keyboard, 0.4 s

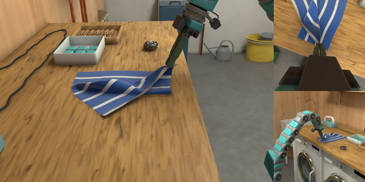R 90 317 711, -42 90 -10, -24 0 97, 2. Camera 1269, -2 50 86, 100 3 0

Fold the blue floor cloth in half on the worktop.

> a2 f16 w7 i1 q2 l2 x1
